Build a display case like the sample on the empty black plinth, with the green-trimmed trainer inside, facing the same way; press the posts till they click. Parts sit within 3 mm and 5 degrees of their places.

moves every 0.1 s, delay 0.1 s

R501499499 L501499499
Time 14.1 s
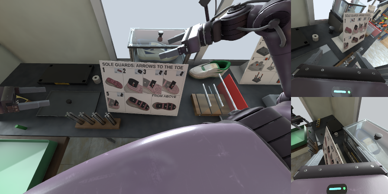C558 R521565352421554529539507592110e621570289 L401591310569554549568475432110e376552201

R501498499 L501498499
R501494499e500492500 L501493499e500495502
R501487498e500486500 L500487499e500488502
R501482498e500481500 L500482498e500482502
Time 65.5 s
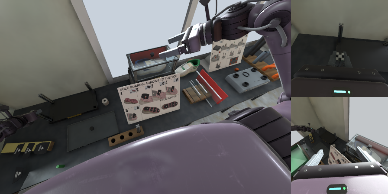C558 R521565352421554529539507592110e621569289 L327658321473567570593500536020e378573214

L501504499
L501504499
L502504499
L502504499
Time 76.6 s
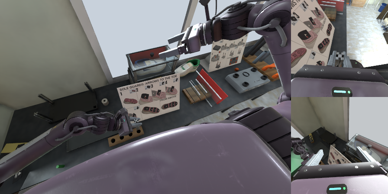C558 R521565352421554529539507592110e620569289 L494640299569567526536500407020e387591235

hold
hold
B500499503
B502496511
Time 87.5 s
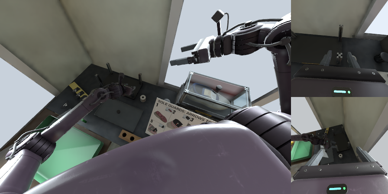C558 R538576352430556543556506583110e620581277 L474650369529567569592500461051e407600260

R549526500499518497500e502503451 L463472485501494499500
R549525500499518497500e500498452 L457471484501493500500
R548522499498518498500e496501459 L456471484501492499500
R548521498498519498500e491508467 L457471483501492499500
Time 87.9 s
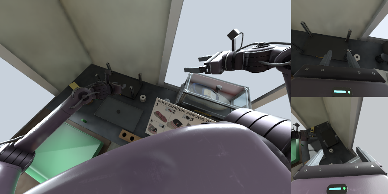C558 R560587353445560559576505565110e620584255 L457637362522565572596500471051e397595251

R547519498499519498500e489510472 L457470482502492500500
R546517497499519498500 L457470481502492500500
R544515496499519498500 L457470480502492499500
R543514496499518499500 L458470480503492499500
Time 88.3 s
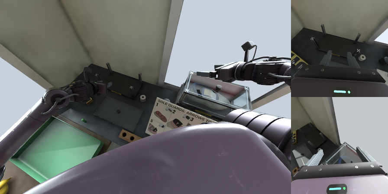C558 R581595352466562570591505541110e616587241 L439624354513563576599500483051e387589239

R542512495499518499500 L459470479503492500500
R541511494499519499500 L460470479503492500500
R541510494499519499500 L462471480503493500500
R540509493499519499500e490508494 L467475481502494500500
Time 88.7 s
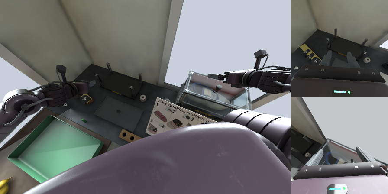C558 R600601351487564576599504514110e611590234 L421611346504559580600500495051e379579226

R538507492499519499500 L476481486502495500500
R537506492499518499500 L484488491501496500500
R538506491499518500500 L491493495501498500500
R537506490500519500500 L495495497
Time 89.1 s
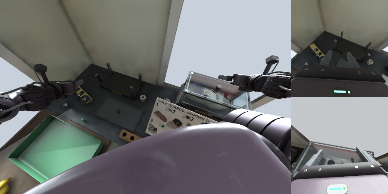C558 R617605348509565576599503486110e607593231 L412604341499558582600500502051e376571217

R536505489500519499500
R535504488500519499500
R534504487499519500500
R533506486499519500500
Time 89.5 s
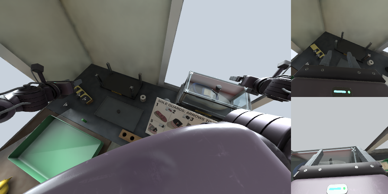C558 R633607344530565570591503458110e605594228 L411603340498557582600500502051e376570216

R532506486500518499500
R531505484500518499500
R531504483500519500500
R530504483500519500500
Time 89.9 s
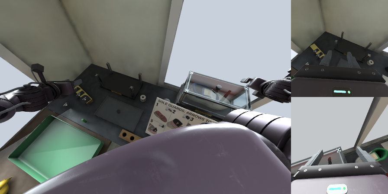C558 R647610338548565558576502435110e605594228 L411603340498557582600500502051e376570216

R529504483500518499500
R529503483500518499500
R528503481500519500500
R527504480499519500500
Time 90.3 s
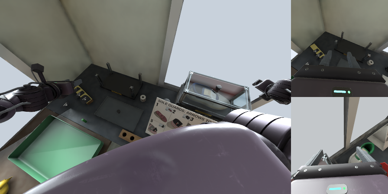C558 R660612331563565542554502416110e606594229 L411603340499557582600500502051e376570216

R526510480499518499500
R525515479500518499500
R525518477500519499500
R524521477500519499500
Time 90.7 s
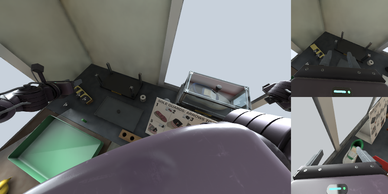C558 R672617322572565522529501404110e607593231 L411603340499557582600500502051e376570216

R523528477500518499500
R522533477500518500500
R519534478500516500500
R516532481500514499500
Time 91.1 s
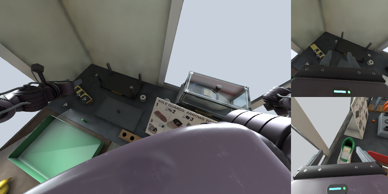C558 R682630313576565501501501400110e610590231 L411603340498557582600500502051e376570216

R512525485500511499500
R507515490500507500500
R503508494500503500500
R501504497500501500500
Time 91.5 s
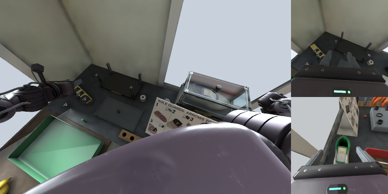C558 R687640308576564490486500401110e612588233 L411603340498557582600500502051e376570216

R500501498500501500500
hold
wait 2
R499499498
R499498497
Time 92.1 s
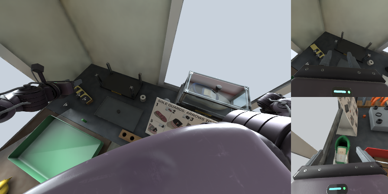C558 R687641307576564489485500401110e612588234 L411603340498557582600500502051e376570216

hold
hold
hold
R504510497500502500500
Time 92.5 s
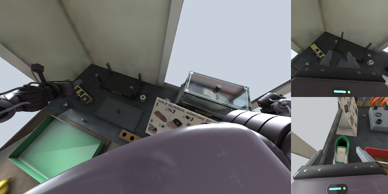C558 R687641307576564489485500401110e612588234 L411603340498557582600500502051e376570216

R509521496500505501500
R512527495500506501500
R513529496501507501500
R513530495501507501500
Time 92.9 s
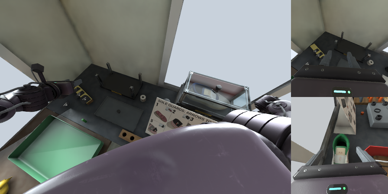C558 R691650306574565483478500402110e614588238 L411603340499557582600500502051e376570216

R512529495501507501500
R511528495501506501500
R509526496500505501500
R505524497500504501500
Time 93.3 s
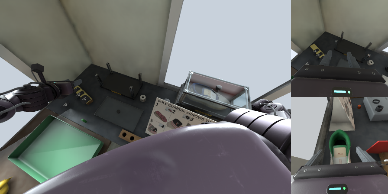C558 R697664304571566476468500405110e615590247 L411603340498557582600500502051e376570216

R502521498
R500520498
R499519498
R499518499
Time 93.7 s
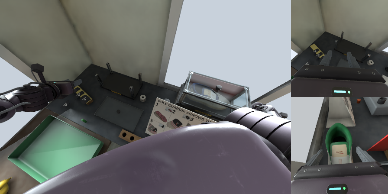C558 R698674304570567474466500406110e615592253 L411603340498557582600500502051e376570216

R499515499
R499510499
R499505499
hold
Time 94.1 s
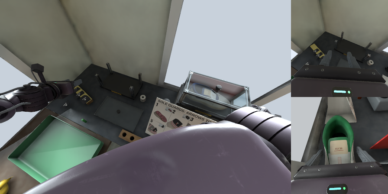C558 R698680304570567474466500406110e614594257 L411603340498557582600500502051e376570216

hold
R500499499500500500460
R500499499500500500460
R499499500500500500460
R499499499500500500460
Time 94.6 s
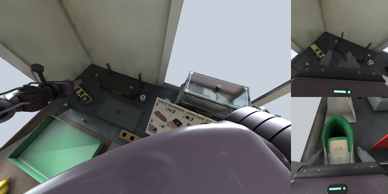C558 R698680304570567474466500406106e614594258 L411603340498557582600500502051e376570216

R499499499501500500460
R500499498501500500490
R500499498500500500490
R500499499500500500490
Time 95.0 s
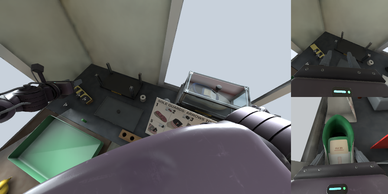C558 R698680304570567475466500406087e614594257 L411603340498557582600500502051e376570216

hold
hold
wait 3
R499487498
R499473499
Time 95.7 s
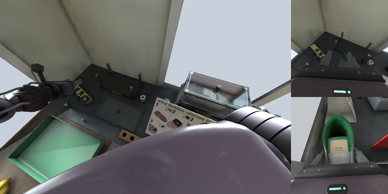C558 R698680304570567474466500406087e614594258 L411603340498557582600500502051e376570216

R498463499500499499500
R495457500500497499500
R492451502500494499500e499492472
R491445503500492498500e497493472
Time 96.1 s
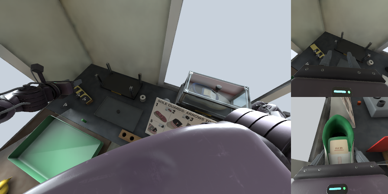C558 R697666304570567476468500405087e615590249 L411603340498557582600500502051e375570215

R491444503500492497500
R491444503500492497500
R490444504499492498500
R490444504499492498500
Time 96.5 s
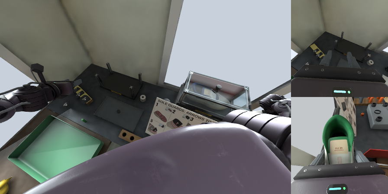C558 R693643306575565486480501402087e614588237 L411603340498557582600500502051e376570216

R490444504500492498500
R490444504500492498500
R490444504500492498500
R489445504500491498500
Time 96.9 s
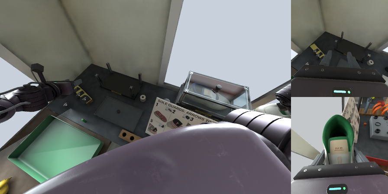C558 R689619308578563495493500400087e609593235 L411603340498557582600500502051e376570216

R486454504500489498500
R482464505500486497500e481525524
R478477505500484497500e479523511
R475486505501483497500e478519503
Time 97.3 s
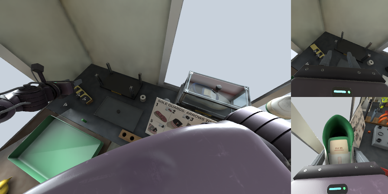C558 R683600310579561509511500401087e602606246 L411603340498557582600500502051e376570216

R474491505501482497500e482515497
R473493505501482497500e483511495
R472495504501482497500e486507489
R472496505502482498500e491499475
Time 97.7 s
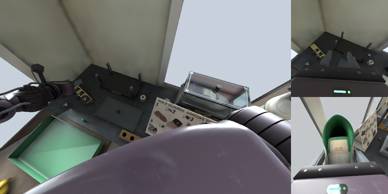C558 R672596313577557530537500407087e593612246 L411603340498557582600500502051e376570216

R471497504501482498500e493492465
R470496503501482498500e492488461
R469496502502482499500e490487461
R468497502502481499500e488485462
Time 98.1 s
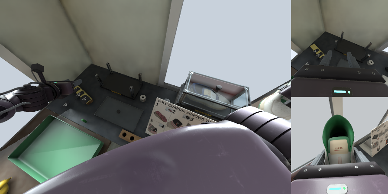C558 R659594315567553551561499421087e589610233 L411603340498557582600500502051e376570216

R467498503501481499500e486487467
R467498503501482499500e485487472
R466498503502482500500e485488475
R466499502502481500500e486493483
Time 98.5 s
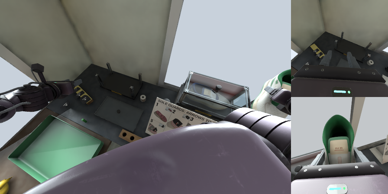C558 R645594317551552569581499441087e583605218 L411603340498557582600500502051e376570216

R466498502501481500500
R466498503501482500500
R466499503501482500500
R464499504500481500500
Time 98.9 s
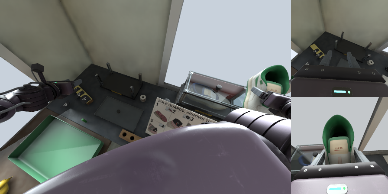C558 R630593319530550581594500466087e578602213 L411603340499557582600500502051e376570216

R464499504500482500500
R464499505500482501500e503487489
R464498506500481501500e508485489
R464498507499481500500e513499504
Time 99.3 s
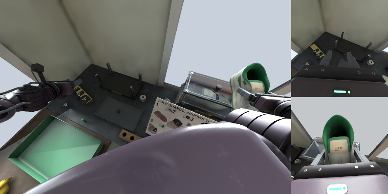C558 R614594321506551586600500493087e578599210 L411603340499557582600500502051e376570216

R464499509499482500500e517514523
R465499512499482500500e520517530
R465499515498482500500e526503521
R465499516497482499500e533484508
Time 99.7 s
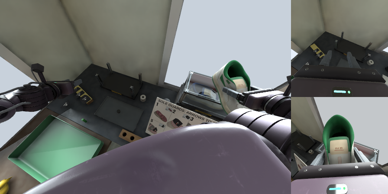C558 R598593325482552583598500521087e584602217 L411603340499557582600500502051e376570216

R466499517497482499500e539471504
R466498520497482499500e544467510
R467499525497482498500e547472528
R469500531497482498500e547478545
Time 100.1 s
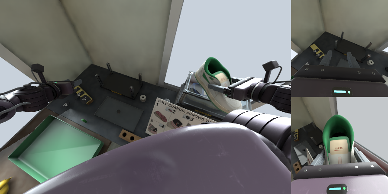C558 R582594334461557573588500547087e601592221 L411603340498557582600500502051e376570216

R472501538496483498500e543481560
R476502543496485497500e536479566
R480501541497487496500
R484501535498490496500
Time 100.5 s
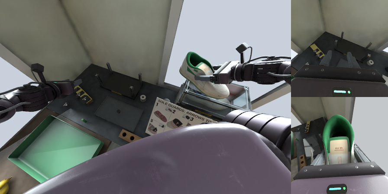C558 R569595350446562556573500569087e619583245 L411603340498557582600500502051e376570216

R489499524499493497500
R494498514499496498500
R497497508500498499500
R498498504500499500500
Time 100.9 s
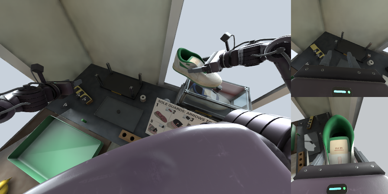C558 R563596361443567547564500577087e625574261 L411603340498557582600500502051e376570215

hold
hold
hold
hold
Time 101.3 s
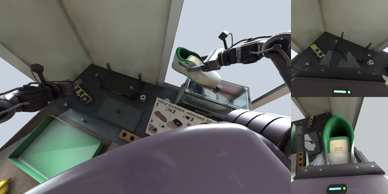C558 R563596363442567547563500578087e625573264 L411603340498557582600500502051e376570215

B500501501
B502508508
B504521521
B507535535
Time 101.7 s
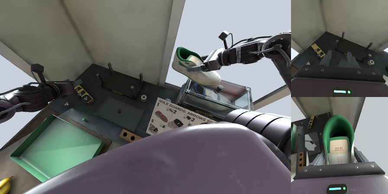C558 R562596363442567547563500578087e624573263 L410603340498557582600501502051e375570216

B508545546
B509552553
B509554555
B509551551
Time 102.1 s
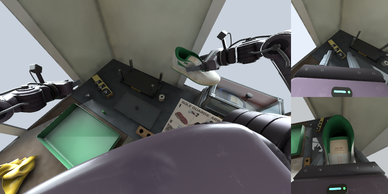C558 R562596363442567546563500578087e629572261 L410604339498557582600500502051e379569217

B508542543
B506531531
B503516517
hold
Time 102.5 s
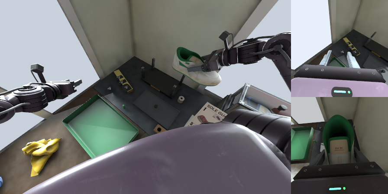C558 R564595363443567547563499578087e629573263 L412604340499557582600500502051e380570216

hold
hold
hold
hold
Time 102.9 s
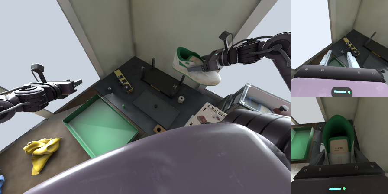C558 R563596363442567547563500578087e623573263 L411603340498557582600501502051e374570215

hold
hold
hold
hold
